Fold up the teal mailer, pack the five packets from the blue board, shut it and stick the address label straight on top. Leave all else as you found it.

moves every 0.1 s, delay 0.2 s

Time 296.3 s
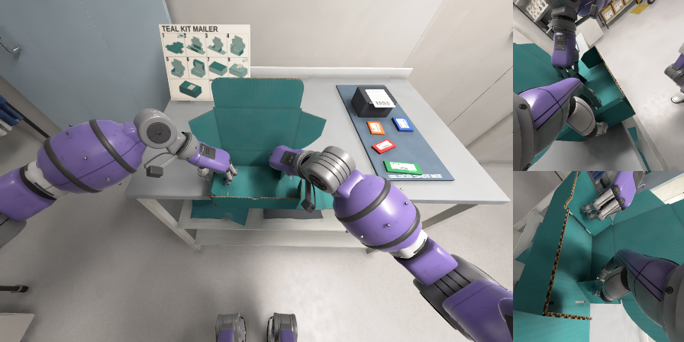C554 R522612334523586545414496551000t516541623i521553625m505553624r488553621e585590253 L473612322494600507400495494021t516471623i524435625m506434625r490460563e398561270 E500554

Lt500495499m500504499r500500499
Lt500493499i499505500m500504499
L500502500t501492498i499505499
Lt501490498i499506499m500504499r500500499
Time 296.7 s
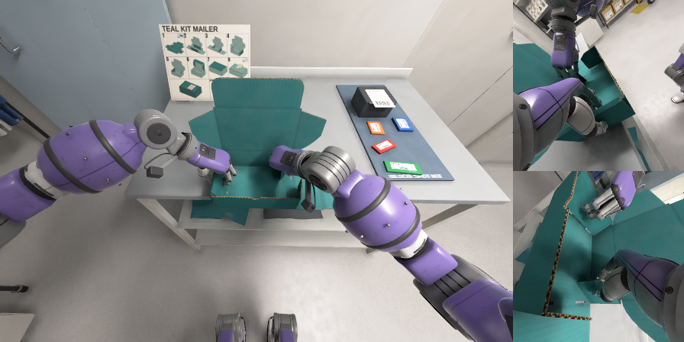C554 R522612334523586545414496551000t516541623i521553625m505553624r488552621e585590253 L473612322494600507400494494017t515469623i524438625m506437624r490459562e398561270 E500554

Lt502489497i499506499m500504499
Lt502488497i499506499m500505499
Lt502486496i499506498r500500499
Lt502485496i500506498m500504499
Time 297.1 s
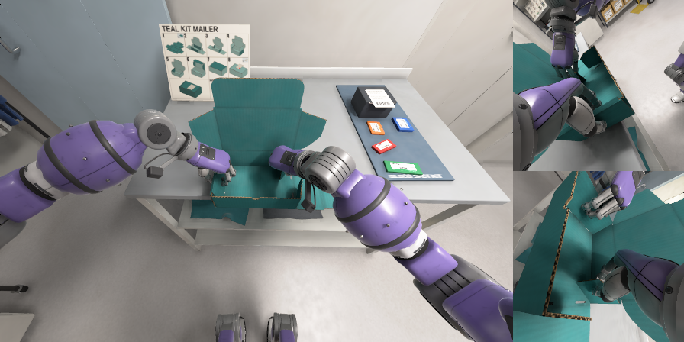C554 R522613334523586545414496551000t516541623i521553625m505553624r488552621e585590253 L473612322494600507400494494012t515467623i523441625m506440624r490459561e398561270 E500554

Lt502484495i500506498m499504499
Lt502483494i499506498m499505498
Lt502482493i499507498m499506498
Lt502481493r500500499
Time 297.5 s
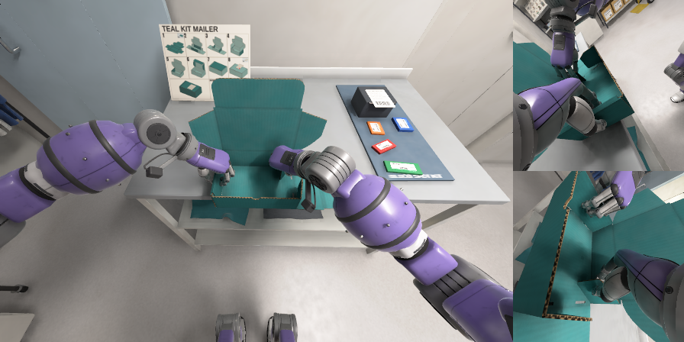C554 R522613334523586545414496551000t516541624i521553625m505553624r488552621e585590253 L473612322494600507400494494007t516465623i523444624m506442624r490459560e398561270 E500554

Rt507534481i498477487 Lt503480493i499507498
Lt503479492m500506498
Lt503478491i498509497m500507497
Lt503477490i498510496m500508496r500499499
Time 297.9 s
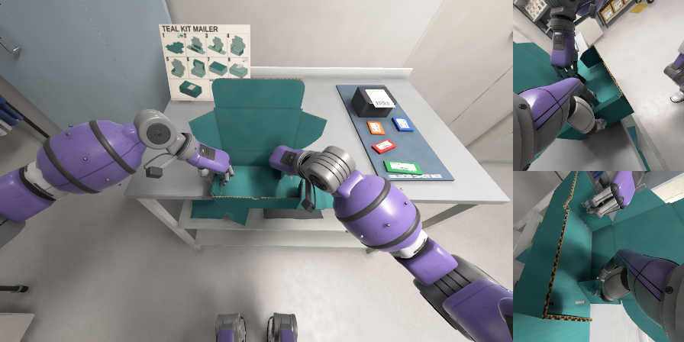C554 R522613334523586545414496551000t516541624i521553625m505553624r488552621e585590253 L473612322494600507400494494004t516464623i523445624m505443624r490459559e398561270 E500554

L501501500t503476490m500509496
L500501500t503475489i498510496
L499501500t503474488i498511495
L499501500t504474488i498512495m499510495
L499501500
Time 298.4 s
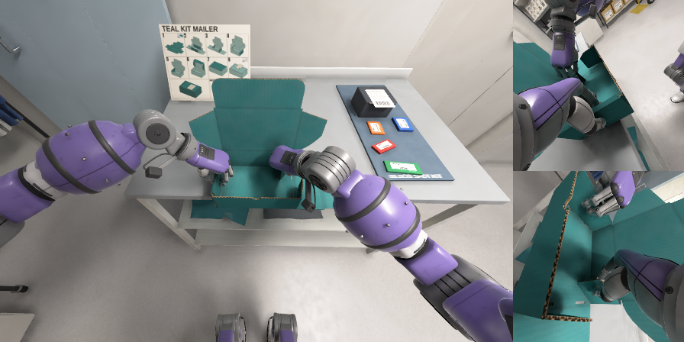C554 R522613334523586545414496551000t516541624i521553625m505553624r488552621e585590253 L472612322494600507400494494004t516463623i523445625m506443624r490458559e398561269 E500554

Lt504473487i497514494m499512494r500500499
Lt504472486
Lt504471485m499513493
Lt504470485i496515493
hold
Lt505469483i496516492m500515492r500499499
L499501500500499500500t506468483i496517493
Lt506467482i496517492
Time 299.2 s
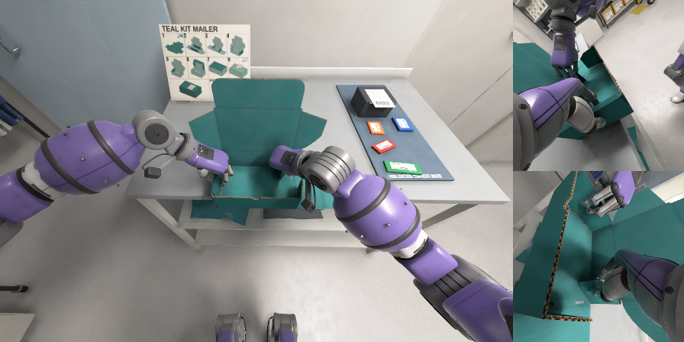C554 R522613334523586545414496551000t516541624i521553625m505553624r488552621e585590253 L472612322494600507400495494003t515462623i524445625m504443624r490457557e397561269 E500554

Lt506466481i497518492m502516491r500500499
Lt507468483i499517492m502515492
L499502501t506474487i499514494m503513493
L499504501t505478490i497512495m503510495
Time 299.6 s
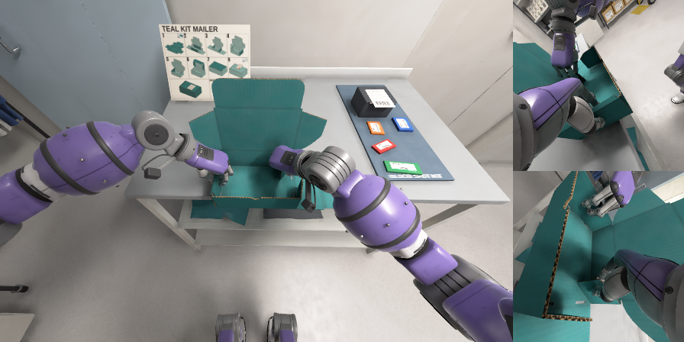C554 R522613334523586545414496551000t516541624i521553625m505553624r488552621e585590253 L472612321495600507400495494003t514462623i524445625m503443624r490457556e397561269 E500554

L500506501t504480492i499510496m502509496
L500507500t503483493i499509496m500508496
L500509499t503484494i499508497m500507497
L500510500t503485494m500506497
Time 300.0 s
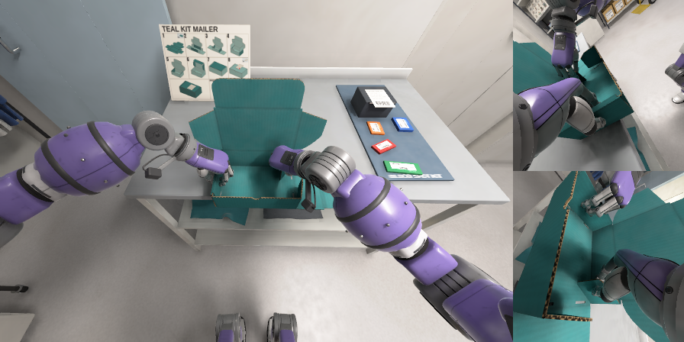C554 R522613334523586545414496551000t516541624i521553625m505553624r488552621e585590253 L472613322495600507400495493004t515463623i523445625m506443624r490457556e397562269 E500554

L499511499t503485495i499507498m499505498
L499512499t502486495
L499512499
L499513499t502486495
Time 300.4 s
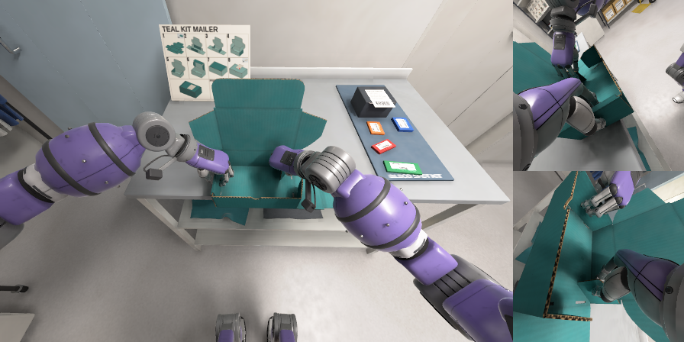C554 R522613334523586545414496551000t516541624i521553625m505553624r488552621e585590253 L472613322495600508400495493004t515464623i523445625m506444623r490457555e397562269 E500554

hold
hold
hold
L498512499
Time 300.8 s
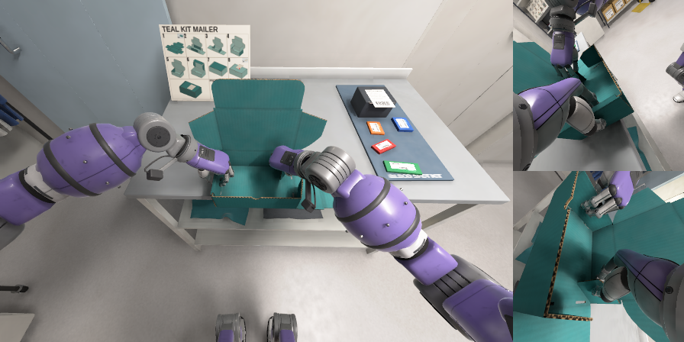C554 R522613334523586545414496551000t516541624i521553625m505553624r488552621e585590253 L472613322495599508400495493005t515465623i523446625m506444623r490457554e398562269 E500554

hold
hold
hold
hold
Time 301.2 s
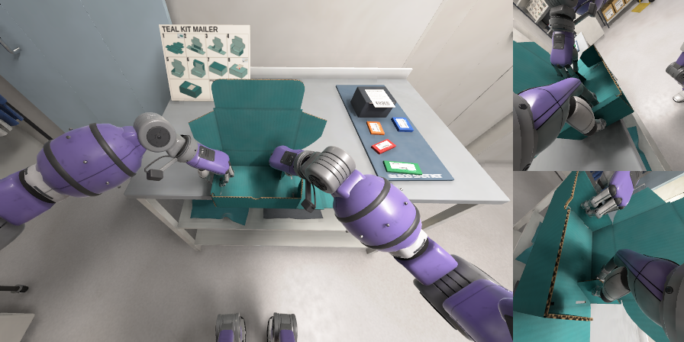C554 R522613334523586545414496551000t516541624i521553625m505553624r488552621e585590253 L472613322495599509400495493005t515465623i523446625m506444623r490457554e398562269 E500554

hold
Lt501492498i500503499m500502499r500500501
Lt500499500i500501500m500501500
Lt500501500i500499500m500499500
Lt500501500i500498500m500498500r500500501
Lt500501499i500497500m500497500r500500501
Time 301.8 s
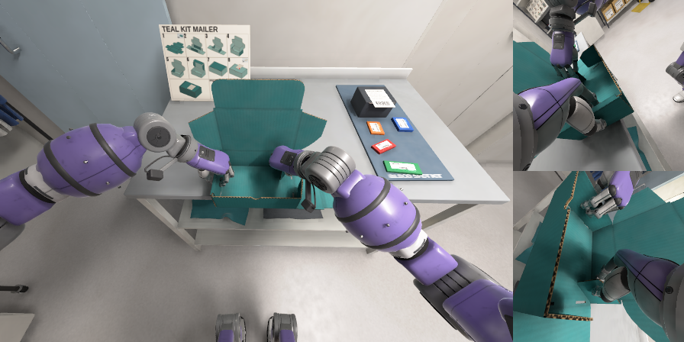C554 R522613334523586545414496551000t516541624i521553625m505553624r488552621e585590253 L473614322495599509400495493007t515467624i523445625m506444623r490457554e398562269 E500554

L497510499t500501499i500497500m500497500
Lt500507500i500489500m500492501r500502503
Lt500509501m500492502r500502507
L497509499t500507501i500492500m500493501r500502513
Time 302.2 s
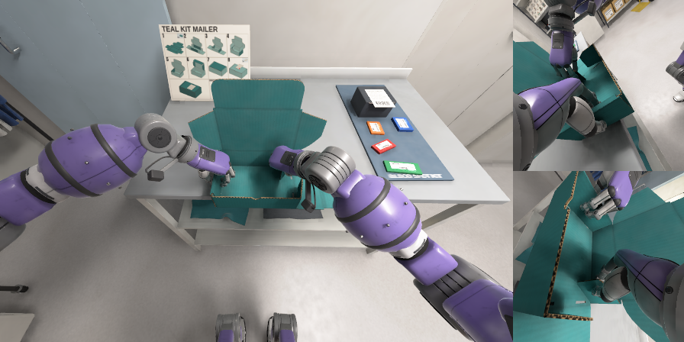C554 R522613334523586545414496551000t516541624i521553625m505553624r488552621e585590253 L473614322494599509400495494012t515469623i523442625m506441623r490457553e398562269 E500554

L497507499t500502501m500496501r501502514
L497507499497500500500
L498507500r500500510
L498507500t500499500i501499500r500500511
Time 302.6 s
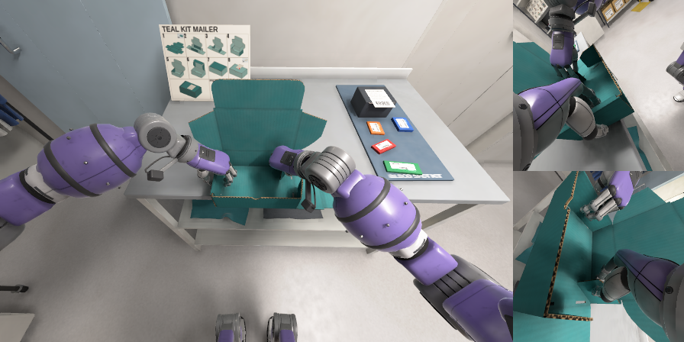C554 R522613334523586545414496551000t516541624i521553625m505553624r488552621e585590253 L472613322495599509400495494028t515476624i523433625m506432625r490460560e397562269 E500554

L498506500r499499512
L499505500r499498512
L500504501r499497512
L500503501r500496510
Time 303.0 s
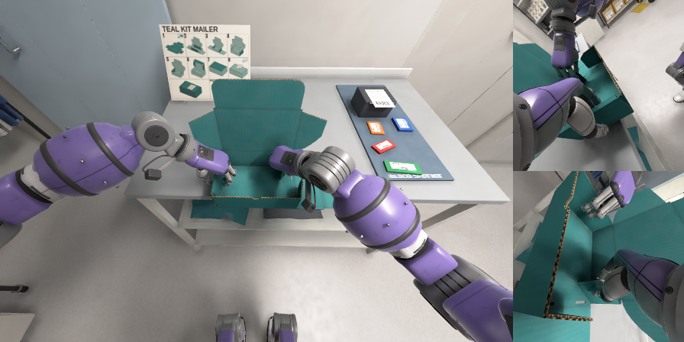C554 R522613334523586545414496551000t516541624i521553625m505553624r488552621e585590253 L472612322495599509400496493028t515475624i524432625m506432625r490461565e397561269 E500554

L500503500r500497509
L501503500r500497507
Lr499497506
Lr499497505
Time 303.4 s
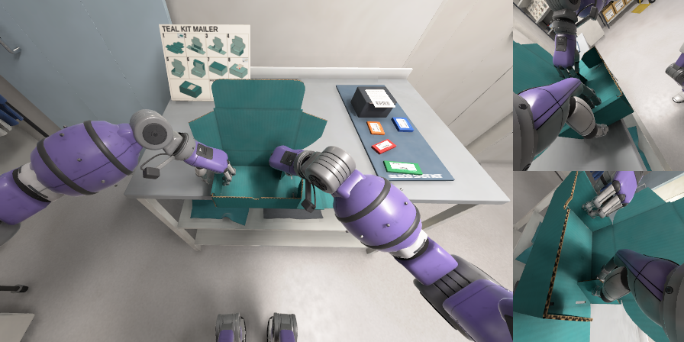C554 R522613334523586545414496551000t516541624i521553625m505553624r488552620e585590253 L472611322495600508400495493028t515475624i524432625m506432625r490460571e397561269 E500554

Lr499498504
L501504500r500498503
L501502500r500498502
L501500500r500499501
L501497500499500500500
L501495500499500499500
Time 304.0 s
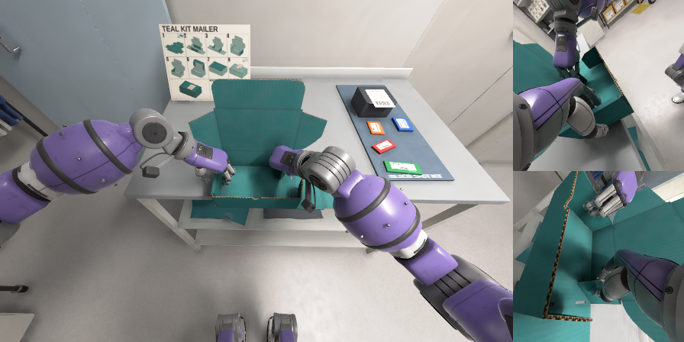C554 R522613334523586545414496551000t516541624i521553625m505553624r488552620e585590253 L472611321495600507400495493028t515475624i524432625m506432625r490458572e397561269 E500554

Rt506534482i498476487 L501494501500500499500r500501496
L500495501r500501495
Lr500502495
hold
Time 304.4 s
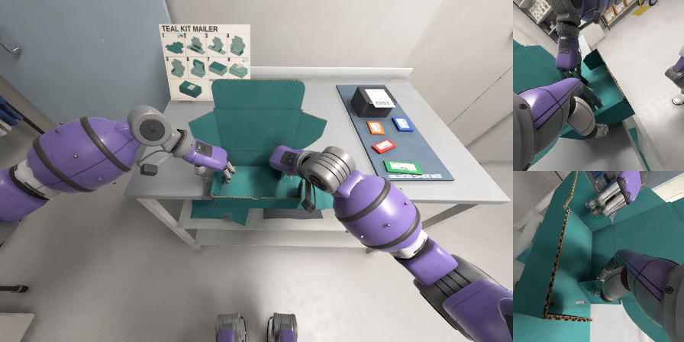C554 R522613334523586545414496551000t516541624i521553625m505553624r488552620e585590253 L472609322496600507400496493028t515475624i524432625m506432625r490459569e397560269 E500554

L501500500
hold
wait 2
R505503499499493500500
R509502497499485500500
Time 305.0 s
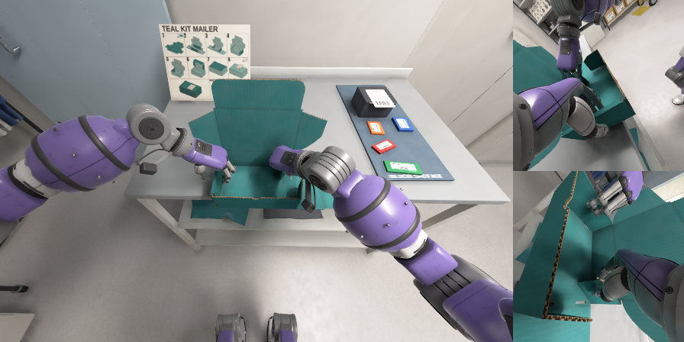C554 R522613334523586545414496551000t516541624i521553625m505553624r488552620e585590253 L472608322496600507400496493028t515475624i524432625m506432625r490460566e397560269 E500554

R511502496499481500500
R511501497499481500500
R511501498500481500500
R511502498500480500500e520481502
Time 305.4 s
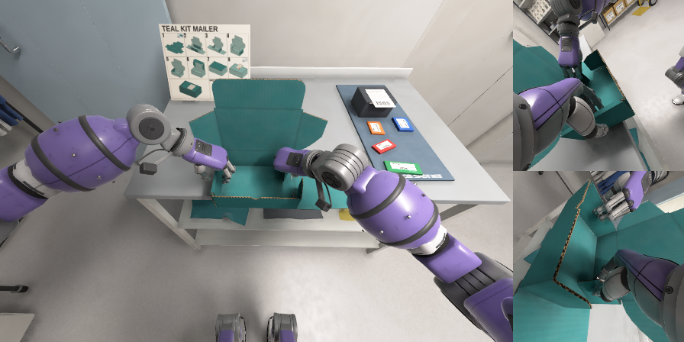C554 R525613332512587549404497529000t516541624i521553625m505553624r488552620e595583253 L472608322496600507400496493028t515475624i524432625m506432625r490460566e397560269 E500554

R511502499499481500500
R511502500499482500500
R509501501498485500500
R507500502497490500500
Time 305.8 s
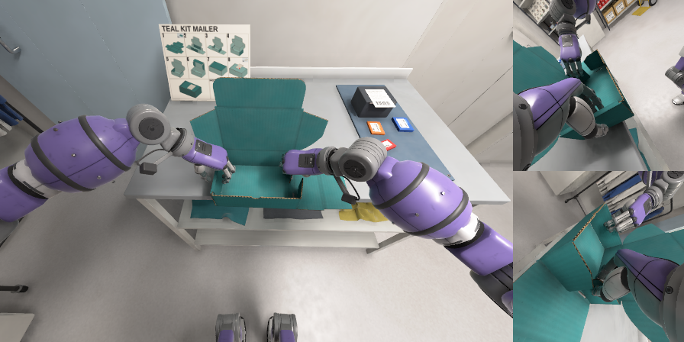C554 R528612332500587550400497505000t516541624i521553625m505553624r488552620e603575255 L472608322496600507400496493028t515475624i524432625m506432625r490460566e397560269 E500554

R504500503495495500500
R501499504495498500500
R500499503496499500500
hold
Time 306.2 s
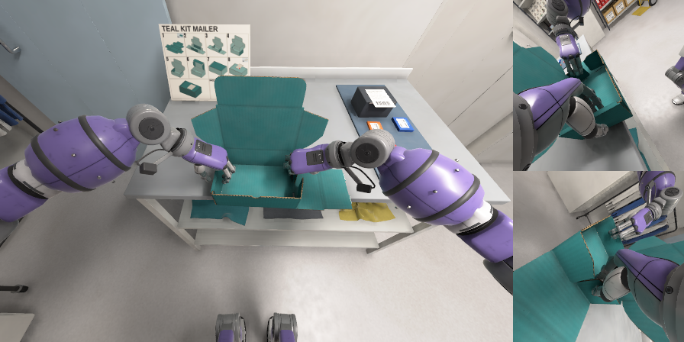C554 R530612332493589545400497492000t516541624i521553625m505552624r488551620e603573258 L472608322496600507400496493028t515475624i524432625m506432625r490460566e397560269 E500554

hold
hold
R501501500t503525489i499483492m499493497r500498499
R503501500t501508497i500495498m500498499r500499500
R504501501t500499500i501501500m500501500r500501500
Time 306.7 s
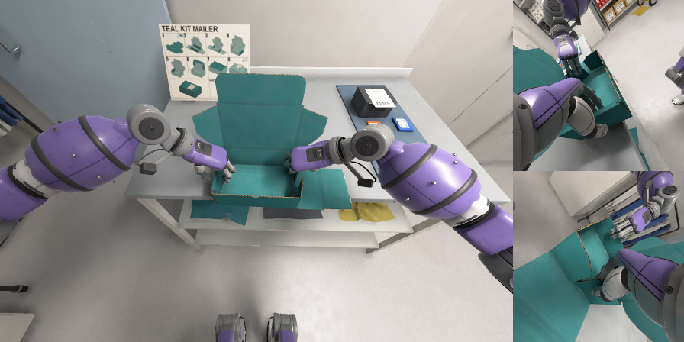C554 R530612332493590543400497491000t516541624i521553625m505552624r488551620e603572259 L472608322496600507400496493028t515475624i524432625m506432625r490460566e397560269 E500554

R503501501t501499500i503501500r500502500
Rt501499500i501502500m501502500r500502500
Rt501498500i501502500m501502500r500502500
Rt500494500i501507500m500507500r500507500
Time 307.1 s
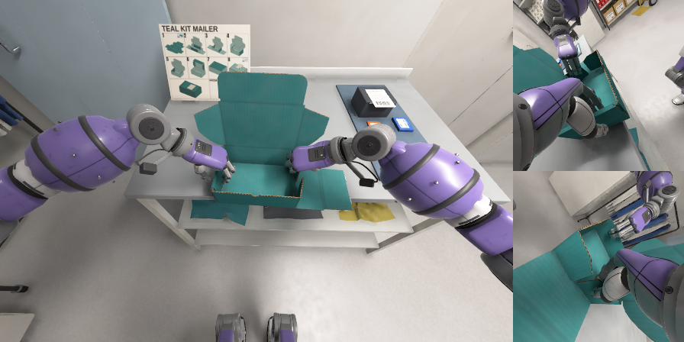C554 R532612333493590543400497492001t516538624i520555625m505554625r488554621e603572259 L472608322496600507400496493028t515475624i524432625m506432625r490460566e397560269 E500554

Rt500487500i500512500m499512500r500510500
Rt499489500m499511500r500511501
Rm499507501r500509501
hold
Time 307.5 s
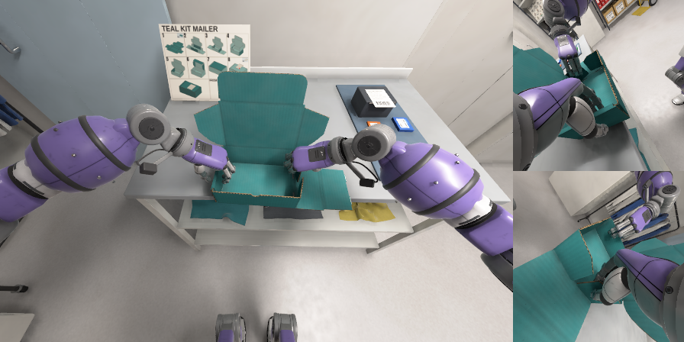C554 R532612333493590543400497492019t516530624i521564625m505563624r488561621e603572259 L472608321496600507400496493028t515475624i524432625m506432625r490460566e397560269 E500554

hold
R501492496m500501500
R501484492
R502479490
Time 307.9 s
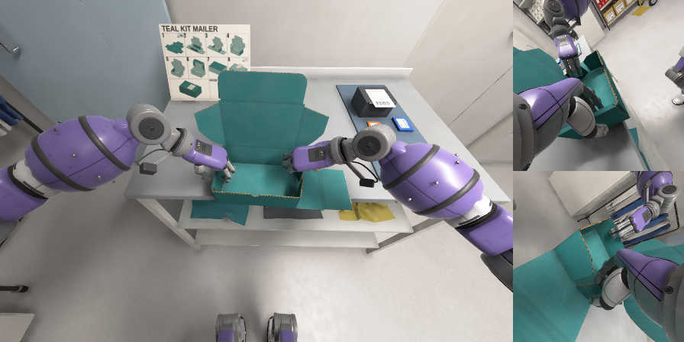C554 R532612332493590543400496492027t515526624i521568625m504568625r488568621e604572258 L472608321496600507400496493028t515475624i524432625m506432625r490460566e397560269 E500554

R501480490
R502480490
R502481491499501501500
R503482493495503501500
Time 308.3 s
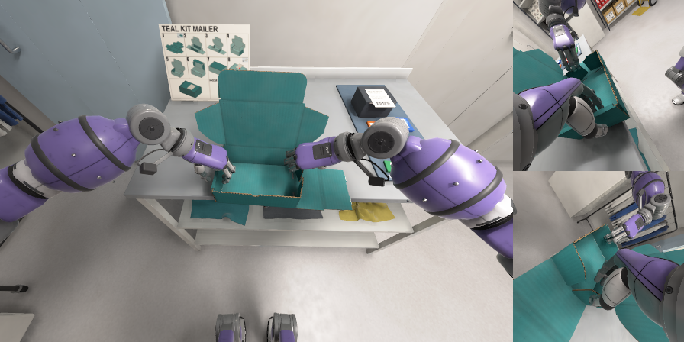C554 R532603328493590543400497492028t515526624i521568625m504569625r488568621e607568257 L472608322496600507400496493028t515475624i524432625m506432625r490460566e397560269 E500554

R504483495489506501500
R506483498486508502500
R507485498485508502500
R507485498484508502500
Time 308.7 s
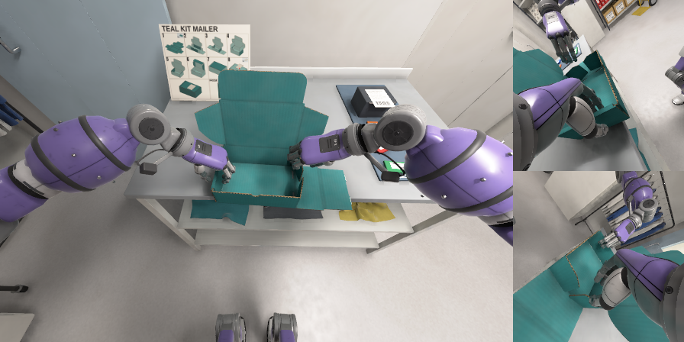C554 R534596325494594534400495499028t515526624i521568625m504569625r488568621e609565259 L472608322496600507400496493028t515475624i524432625m506432625r490460566e397560269 E500554

R507485498484508502500
R507485498484509502500
R507486498485508502500
R504492499491505501500
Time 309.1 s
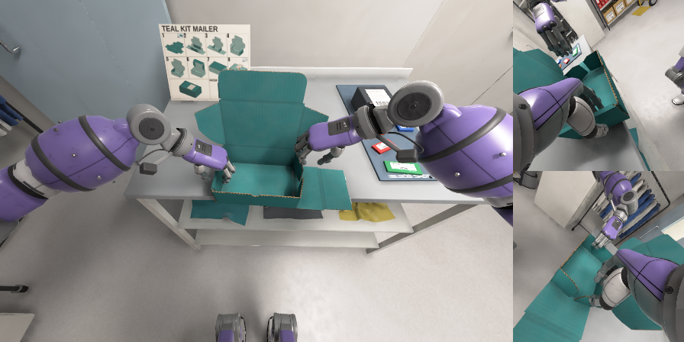C554 R537589323494599512401493512028t515526624i521568625m504569625r488569621e608562263 L472608321496600507400496493028t515475624i524432625m506432625r490460566e397560269 E500554

R501497500496502500500
hold
hold
L500488503500502499500
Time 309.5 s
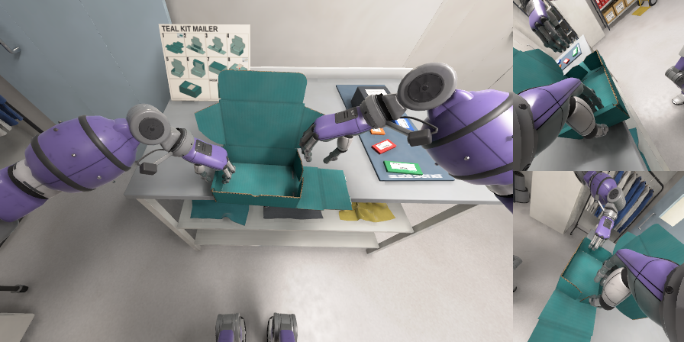C554 R538586323494600501402494519028t515526624i521568625m504569625r488568621e608561264 L472608321496600507400496493028t515475624i524432625m506432625r490460566e397560269 E500554

L500476506500504498500
L502471508500503497500e500488509
L504476507500500497500
L510485505500493499500
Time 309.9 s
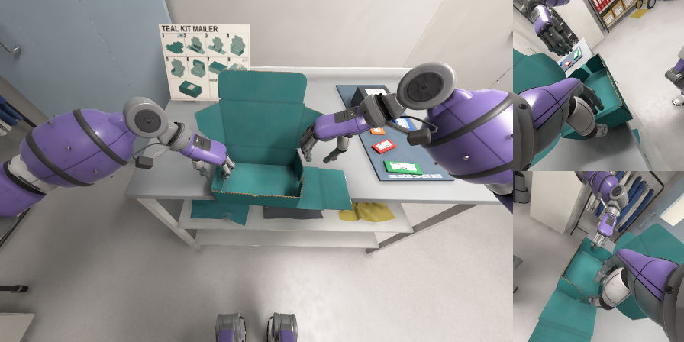C554 R538586323494600501402494519028t515526624i521568625m504569625r488568621e608561264 L472602323498600507400498497028t515475624i524432625m506432625r490460566e397557271 E500554

L516493503499487499500
L519497502499484499500
L518497503500483500500
L519497503500483500500
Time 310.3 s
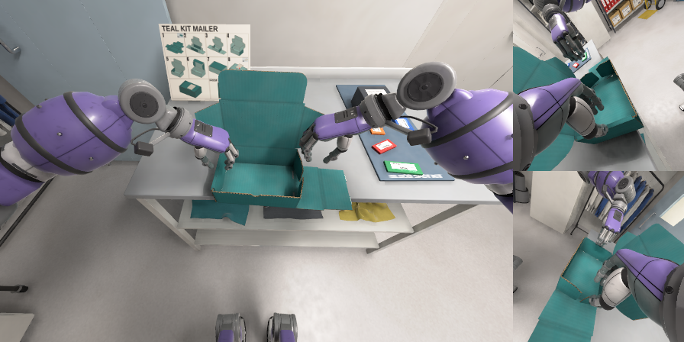C554 R538586323494600501402494519028t515526624i521568625m504569625r488568621e608561264 L477596325499600506401500484028t515475624i524432625m506432625r490460566e398557274 E500554

L518497503500484500500
L519497502500483500500
L518497502500484500500
L511498502500490499500
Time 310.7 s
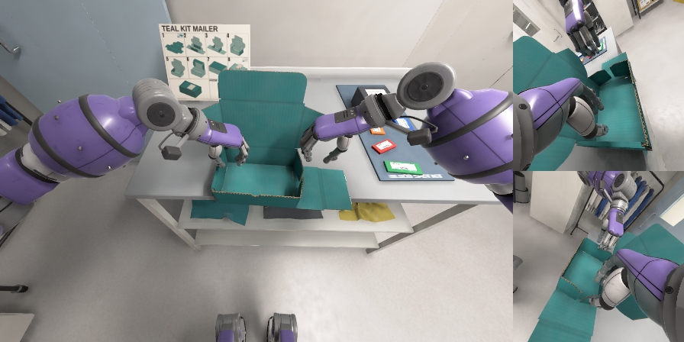C554 R538586323494600501402494519028t515526624i521568625m504569625r488568621e608561264 L485595326498600505408500460028t515475624i524432625m506432625r490460566e403559277 E500554

L504499501
hold
hold
R505506491500499499500t500503500i500499500m500497500r500497500 L501505500t500497500i500501500m500503500
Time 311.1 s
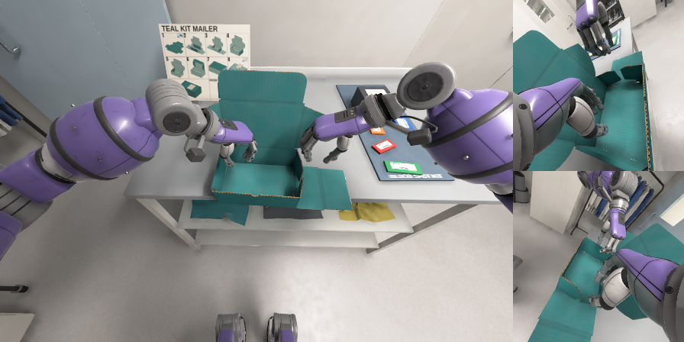C554 R538586323494600501402494519028t515526624i521568625m504569625r488568621e608561264 L489594327498600505414501449028t515475624i524432625m506432625r490460566e405560278 E500554

R509512483500497498500t500505500i500497500m500495500r500495500 L503510499499500501500t500495500i500503500m500505500
R511514479499496497500m500495500 L504512499t500495500
R510514479499496497500t500504500i500496500m500495500r500495500 L504511499t500495500i500503500m500505500
R509514480499497497500t500504500i500496500m500495500r500495500 L504511499t500496500i500503500m500505500
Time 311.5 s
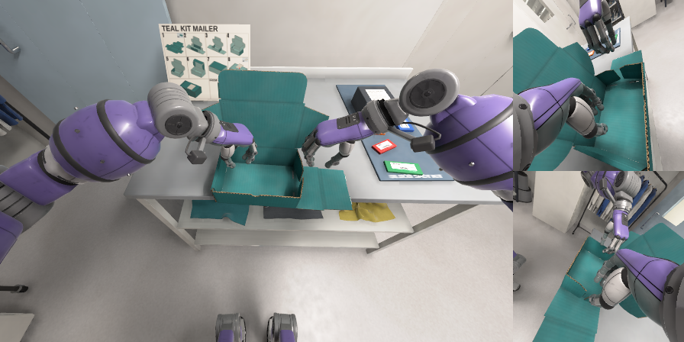C554 R541590318496600501401496516022t515529624i521566625m504565625r488565622e611560259 L490597327497600504414500450022t515472624i524433625m506435625r490460566e406561278 E500554

R508514482499497497500m500495500r500495500 L503513499t500496500i500503500m500505500
R504513490t500504500i500496500m500495500r500495500 L502518500t500496500i500504500m500505500
R500512497t500504500i500496500m500495500r500495500 L501523500t500496500i500504500m500505500
R498512500t500504500i500496500m500495500r500495500 L500527500t500496500i500504500m500505500
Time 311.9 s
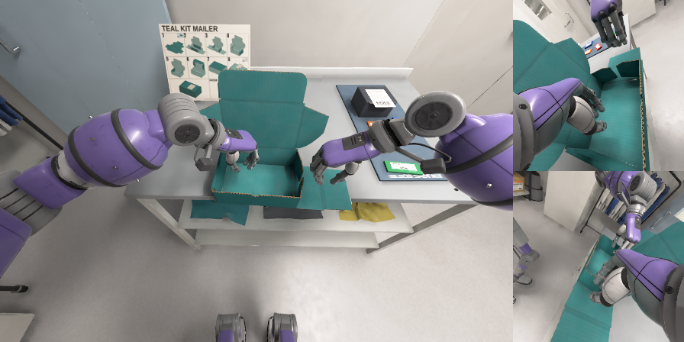C554 R545596310500600500401500512012t515533624i521562625m504559625r488559622e614559254 L491602326497600504414499450012t515467624i524437625m506441625r490460566e407564277 E500554

R498511500t500504500i500496500m500495500r500495500 L500528500t500496500i500504500m500505500
R498511500t500504500i500496500m500495500r500496500 L500526500t500496500i500504500m500505500
R497511500t500504500i500496500r500497500 L500522500t500495500i500504500
R497511501t500504500i500496500 L500516500t500495500i500504500e501503497
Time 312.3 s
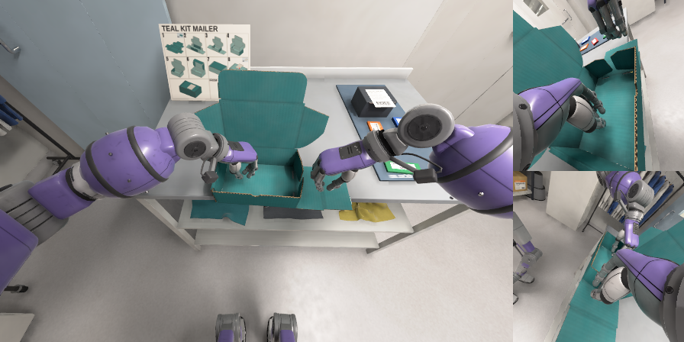C554 R544601310500600500401500512001t515538624i521556625m504552626r488552622e613561253 L491615326497600504414499450001t515461624i524443625m506448626r490460566e408569274 E500554

R498512501t500504500i500496500 L500513500i500504500e500501498
R498512500t500505498i500498499m500499499 L500511500i500504500
R498510500t501517493i499491496m500495497 L500510500t500495498i499501499m500503498
R499506500t504531484i499483492m501491495 Lt502481492i498507497m500509495r500499498
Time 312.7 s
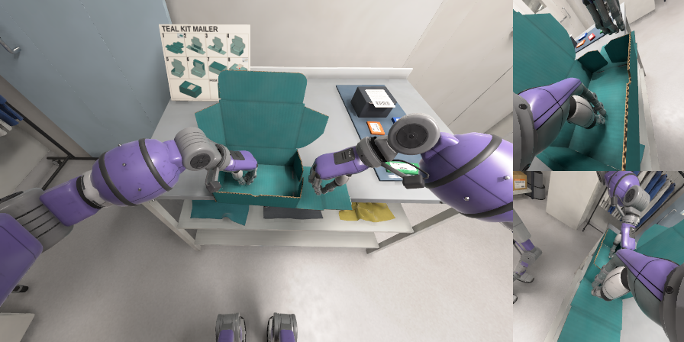C554 R543606310500600499401500512000t515541625i521553626m504551626r488551622e612563253 L491620327497600504414500450000t515458625i524447625m506449626r490460566e409570274 E500554

Rt506537477i498477488m501489493 L499509500t504468484i496513494m499515491r500500497
Rt506536478m501489494 L500508500t506460476i496517491m498518488
Lr500500497
Rt506532480 Lr500500497
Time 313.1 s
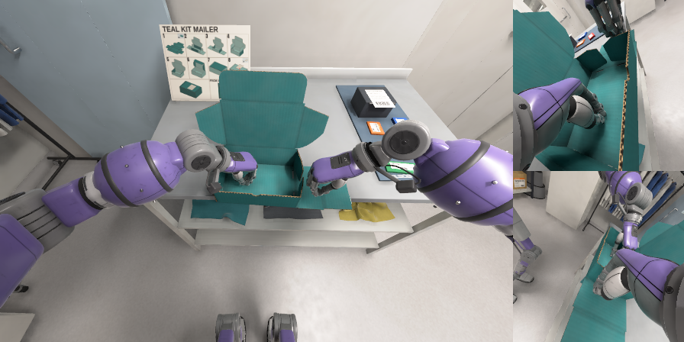C554 R543608310500600500401500512000t515547622i519554625m504548624r488551622e612564253 L491621327497600504414500450000t515456624i523449624m506452624r490460564e409570274 E500554

Rt505527483i497478489m502495497 Li497517491
R500500502t505525485i497479490 Lr500499497
R501500502t505527484i497478489
R501500502t505530481i496476488m501493496 Li496515492r500499497
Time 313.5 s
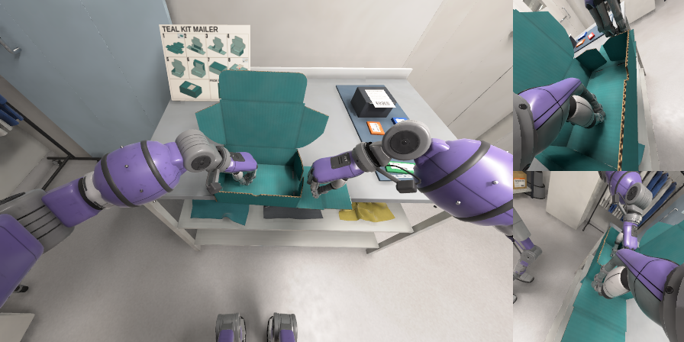C554 R543608310500600500401500512000t515551621i522554626m504545623r487551622e612564253 L491621327497600504414500450000t515454623i523449624m505453623r490460561e409570274 E500554

Lr500499497
Rt505530480
Rt505526484i497477489m501494497 Li497517491r500499498
Ri497478489 L500507500500500500500r500499499
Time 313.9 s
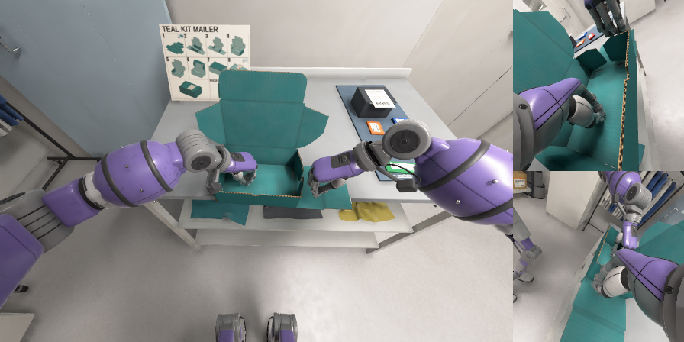C554 R543608311500600500401500512000t515552621i523554626m504546623r488551622e612564253 L491621327497600504414500450000t515454623i521449624m505453623r490458557e409570274 E500554

Ri497477489 L500507500
Rt505528482i498475488m500493496 Li495515492
Rt505529481 Li495514493
Rt504527483i498476488m500494496
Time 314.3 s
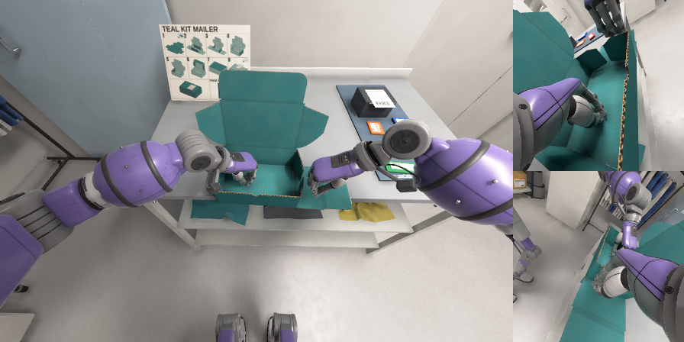C554 R543608311500600500401500512000t516551621i521556626m505546623r488551622e612564253 L491621327497600505414500450000t515454623i524451623m505453623r490457556e409570274 E500554

Rt504524486i498478490m501495497
Rt504523486
Rt505526484i498477489
Rt505529481i498475487m500494496
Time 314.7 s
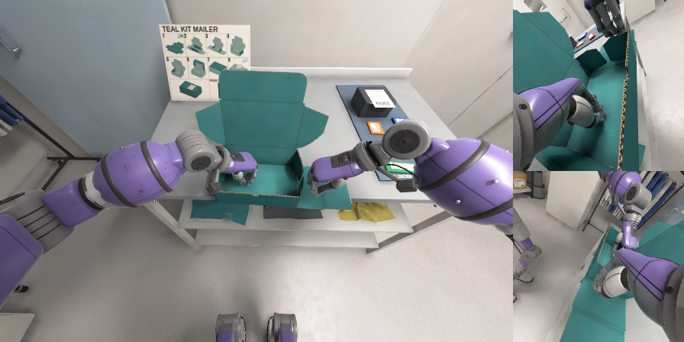C554 R543608311500600500401500512000t515551621i521555626m505546623r488551622e612564253 L491621327497600505414500450000t515454623i523450624m505453623r490457556e409570274 E500554

Rt504530480i497474486m499493495
Rt504530480
R497500503i497473487m498493496
R490500507
